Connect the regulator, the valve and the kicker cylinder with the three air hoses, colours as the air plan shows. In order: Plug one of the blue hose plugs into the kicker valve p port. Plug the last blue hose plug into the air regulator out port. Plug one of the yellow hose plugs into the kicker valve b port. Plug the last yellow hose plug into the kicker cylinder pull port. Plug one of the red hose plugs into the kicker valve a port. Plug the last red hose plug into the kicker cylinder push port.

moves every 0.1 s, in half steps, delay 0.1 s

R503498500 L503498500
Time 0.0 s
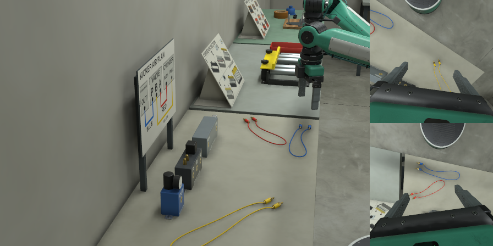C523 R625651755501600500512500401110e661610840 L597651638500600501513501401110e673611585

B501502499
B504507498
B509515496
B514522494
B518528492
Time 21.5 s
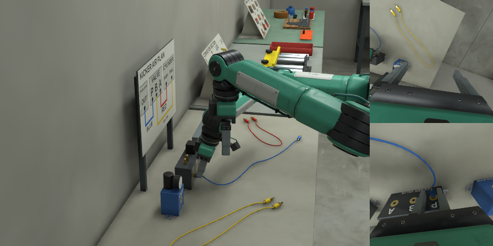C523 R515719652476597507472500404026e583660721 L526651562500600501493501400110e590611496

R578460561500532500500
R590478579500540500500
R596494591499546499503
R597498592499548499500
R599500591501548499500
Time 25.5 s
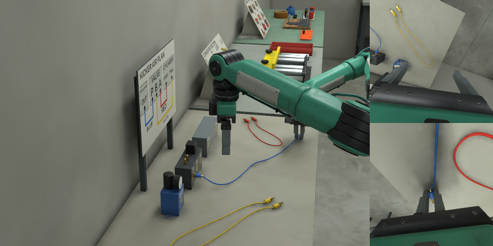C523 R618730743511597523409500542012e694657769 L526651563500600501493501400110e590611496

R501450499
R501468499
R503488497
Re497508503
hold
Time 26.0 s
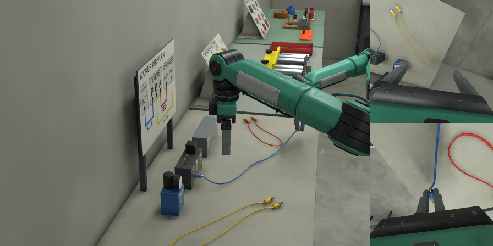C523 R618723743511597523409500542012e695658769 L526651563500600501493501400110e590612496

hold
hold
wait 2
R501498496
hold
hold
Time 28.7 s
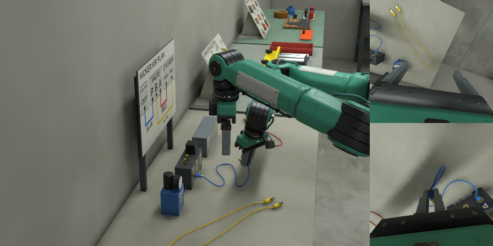C523 R545717648483597518429501430012e587658727 L526651562500600501493501400110e590611496

R428498402499464501500
R427498404499464501500
R428498405499464501500
R428498405499464501500
R427500406499464501500
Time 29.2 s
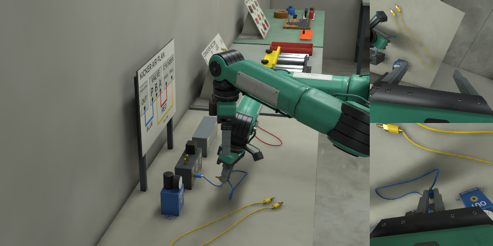C523 R527717622479597512454501411012e575658702 L526651562500600501493501400110e590611496

R427504412499464501500
R431518430499472501500
R438530455499480501500
R455532483500488503500
R473528504
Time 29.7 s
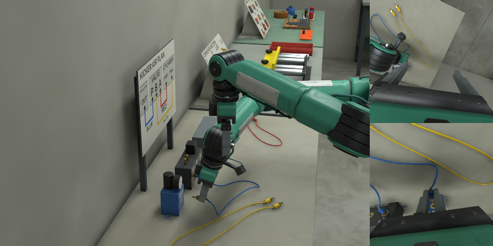C523 R509723605477597507476501403012e571662681 L526651562500600501493501400110e590611496

R490516510
R499504507
hold
hold
hold
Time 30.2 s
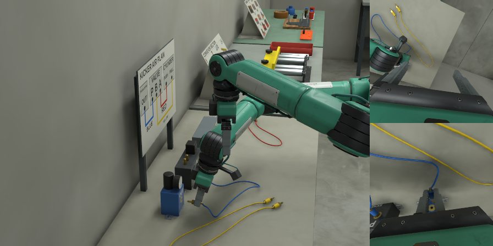C523 R508726606476597506476501403012e571663681 L526651562500600501493501400110e590611496

hold
R503496506
R501496507
hold
hold
R503498503
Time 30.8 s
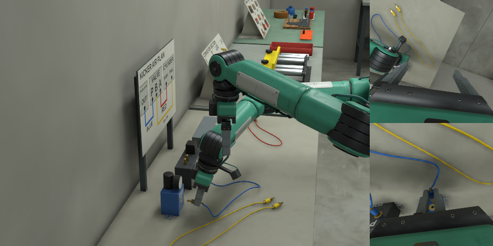C523 R508725607476597506476501403012e571663681 L526651562500600501493501400110e590611496

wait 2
R497498506
R494498508
R494498508
R493496507
R493496507
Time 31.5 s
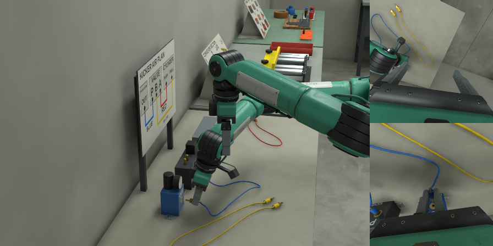C523 R506725608476597506476501403012e571663682 L526651562500600501493501400110e590611496

R493498507
R493498507
R494498506
R493498504
R491498506
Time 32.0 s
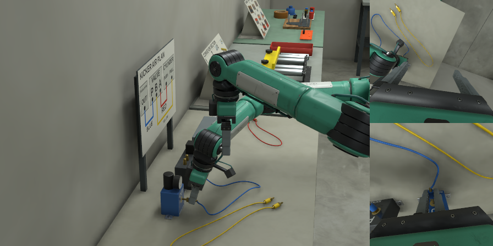C523 R503725609476597506476501403012e571663681 L526651562500600501493501400110e590611496

R491496506
R490496504
R487494507499502501500
R487494507
R487496507500500503500
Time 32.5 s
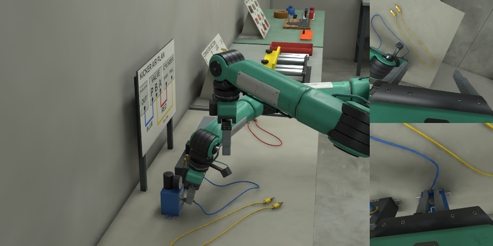C523 R501726610478597505475500403012e571663680 L526651562500600501493501400110e590611496

R484496507
R482496507
R480496508
hold
hold
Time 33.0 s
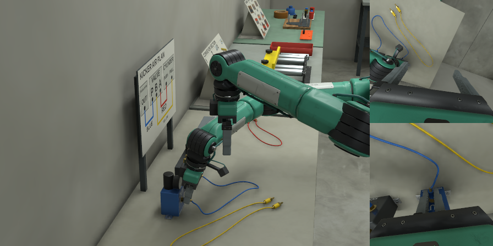C523 R499726610479598506475500403012e571664678 L526651562500600501493501400110e590611496

hold
R494496506
R501496504
R506496503
R507494501
R507494501
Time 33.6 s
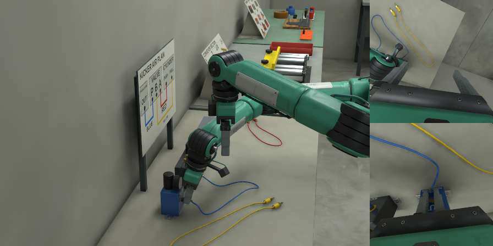C523 R499726610477597506476500403012e571663680 L525651562500600501493501400110e590611496

hold
hold
hold
R504496501
hold
hold
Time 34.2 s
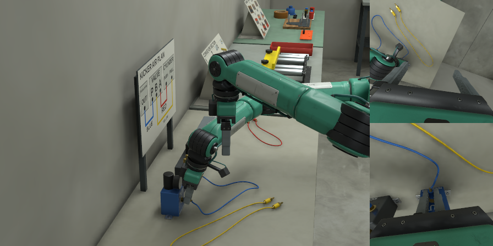C523 R500726610477597506476500403012e571663680 L526651562500600501493501400110e590611496

hold
R503498503
hold
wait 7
R503498503500500500515
hold
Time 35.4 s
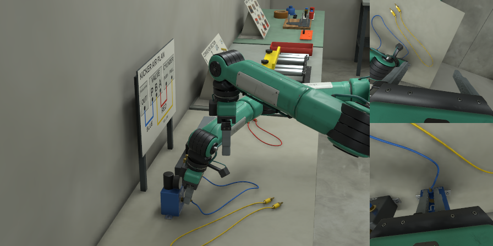C523 R500726610477597506476500403013e571663680 L526651562500600501493501400110e590611496

hold
hold
R506488500 L511498497
R516466499500504500500 L528498489
R533450502500516500500 L551496475
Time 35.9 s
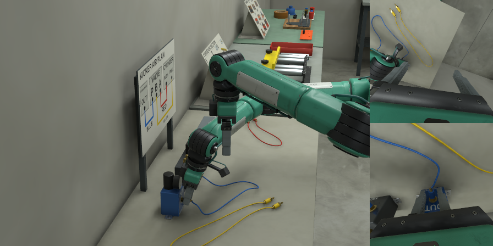C523 R501723610477597506474500403027e571662680 L528651561500600501493501400110e592611494

R555450507500538500500 L574496461
R568464514500556500500 L591498452e553510434
R572482516500568500500 L602496447e562512429
R575496519500572500500 L602496447e562522432
R573500520501572499500 L591498452e558524442
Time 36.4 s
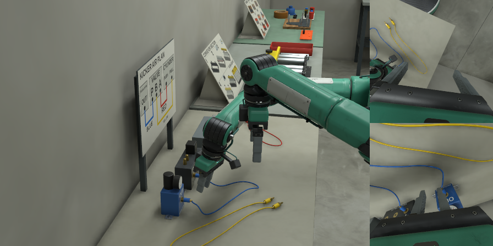C523 R518715613482597517429499429027e572657686 L553651547499600501493501400110e608615475

R573500520501574499503 L574498463
R575500519500574500500 L552498473
R575500519499574499500e503498517 L531498486e511512489
R576500517500574497500e503482517 L516498496e506504494
R576500517500572497500e504480518 Le500498500
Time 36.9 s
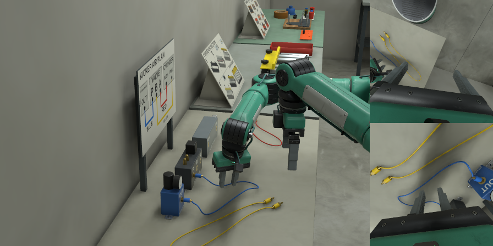C523 R536715617496597524401499485030e572656691 L565651541499600501493501400110e616619467

R575500516501572499500e506490523
R576502514501574499500e507492527
R576506514499574499500e508498531
R572510513499570499500
R565522512500564497500
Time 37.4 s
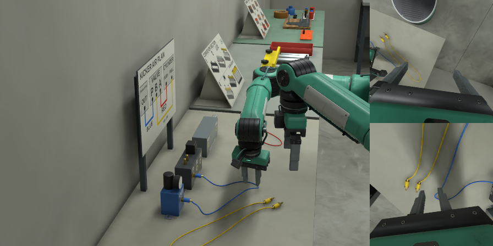C523 R559716622514597521418499558030e575655700 L565651541500600501493501400110e616620467

R554530509500552497500
R537534506499536499500
R521528504500520500500
R510514501500508500500
hold
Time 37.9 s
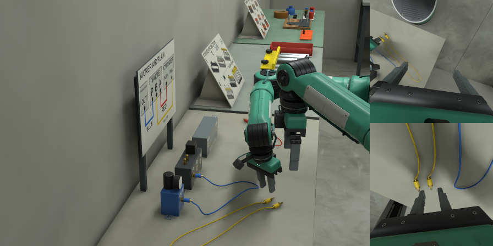C523 R567724623520597516439500579030e576660704 L565651541500600501493501400110e616620467

hold
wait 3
L504496504
hold
L504496504
hold
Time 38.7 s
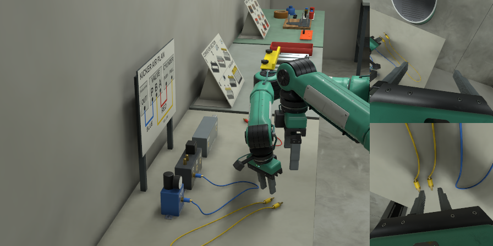C523 R567724623520597516439500579030e576660704 L565651541500600501493501400110e616619467

hold
R499522499
R496544496
R499550496
R499542499500500500500
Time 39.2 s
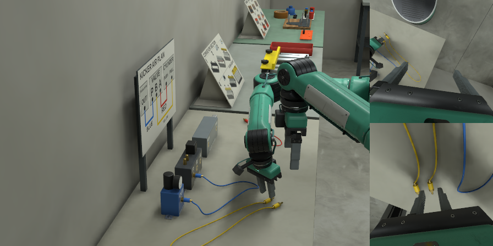C523 R566730622520597516439500579030e576664703 L565651541500600501493501400110e616619467

R501524501
hold
hold
R501498501500500500470
hold
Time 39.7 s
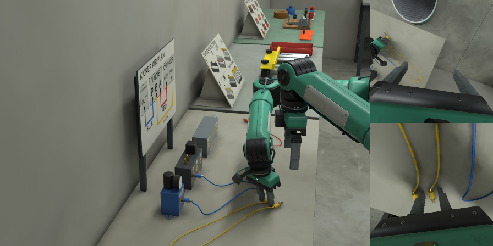C523 R566735622520597516439500579026e576666702 L565651541500600501493501400110e616619467

hold
hold
R501484501
R501462501
R503450503
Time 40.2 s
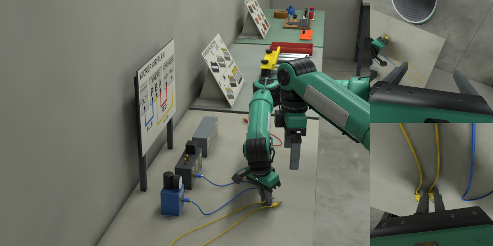C523 R566732622521597516439500579012e576664703 L565651541500600501493501400110e616619467

R503450503
R501462501
hold
R503496503
hold
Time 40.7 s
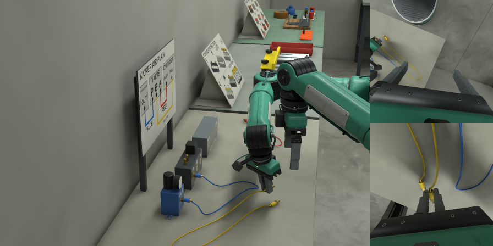C523 R566724622521597516439500579012e576660703 L565651541500600501493501400110e616619467

hold
hold
hold
R494488508500486500500
R484478518500472500500
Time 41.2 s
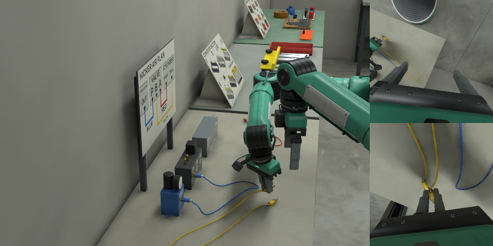C523 R566723622521596516438500578012e576659703 L565651541500600501493501400110e616619467

R474474528499458501500
R467474538499444501500
R463478542500434500500
R459486544501430501500
R457494545500428503500
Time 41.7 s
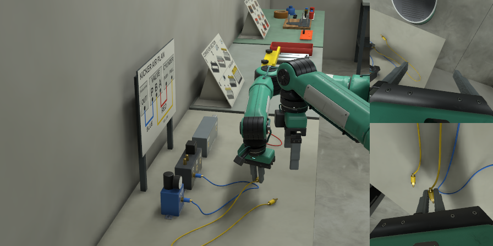C523 R557717631510597524408500538012e577655708 L565651541500600501493501400110e616619467

R457498545499428501500e513488530
R457498545500428500500e514486531
R456498544500428500500e515492533
R457498542499428501500e518496535
R456498541499428501500e520496537
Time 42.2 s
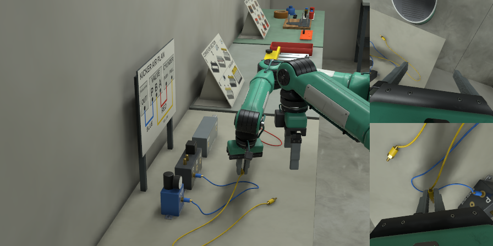C523 R544717643493597524405500470012e582652717 L565651541500600501493501400110e616619467

R457498542500426500500e522496540
R457498542500426500500
R457498539499428501500
R456502538500430500500
R453516538501436501500
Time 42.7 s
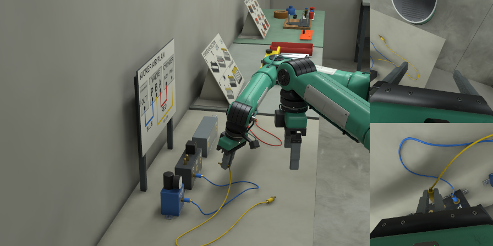C523 R531717654480597512447500415012e588652728 L565651541500600501493501400110e616619467

R453528535501448501500
R463530523500470500500
R476528510
R489516503
hold
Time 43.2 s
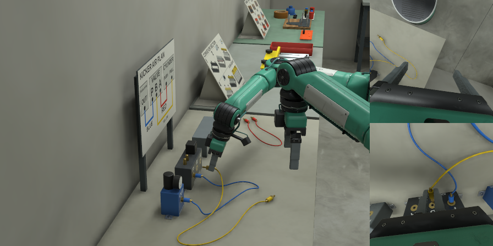C523 R521725660477597506476500403012e589656730 L565651541500600501493501400110e616619467

hold
hold
hold
R503500500
hold
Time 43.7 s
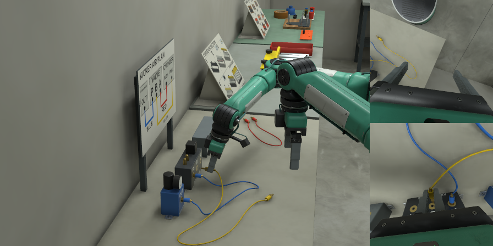C523 R521725660477597506476500403012e589656730 L565651541500600501493501400110e616619467

hold
hold
hold
hold
hold
